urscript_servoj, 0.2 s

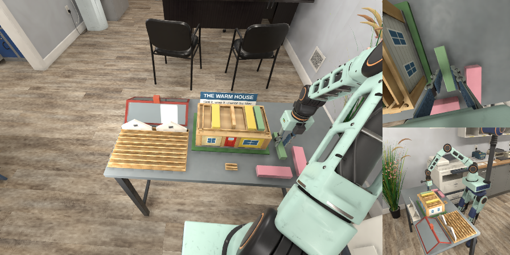R joints 38 50 15 96 -20 36 -15, 496 -235 35, 0 0 -100, 4 -100 0, 27. Torso joints 405. Base. Camera -4 141 729, 63 5 -78, 7 -100 0
servoj([0.6610, 0.8769, 0.2628, 1.6781, -0.3434, 0.6309, -0.2543])
rq_move(204)
set_torso([0.405])
set_base([0.000, 0.000, 0.0000])

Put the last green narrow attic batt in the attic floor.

servoj([0.6641, 0.8635, 0.2669, 1.6808, -0.3393, 0.6418, -0.2576])
rq_move(215)
set_base([0.000, 0.000, 0.0001])
